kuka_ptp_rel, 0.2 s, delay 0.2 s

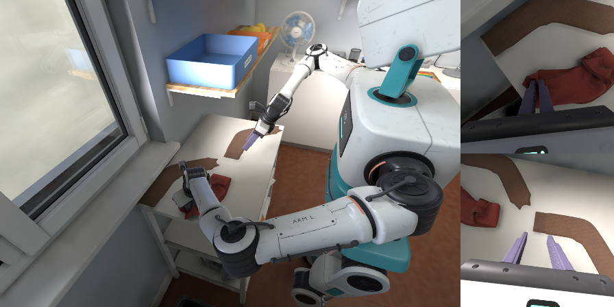R joints 94 53 -113 126 -130 67 84, 468 -211 884, 47 0 -88, 1 -100 1, 50. L joints 75 31 -97 77 -108 53 23, 606 131 800, 33 -19 -93, -49 -87 0, 9. Torso joints 376. Base. Camera 254 578 1545, 27 -70 -66, -94 -34 -2

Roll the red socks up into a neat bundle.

R: PTP_REL {A1 0.01, A2 0.02, A3 0.00, A4 0.05, A5 -0.02, A6 0.02, A7 0.02}
L: PTP_REL {A1 0.25, A2 0.21, A3 0.19, A4 0.56, A5 -0.15, A6 -0.03, A7 0.28}
L: GRIP(6.5)
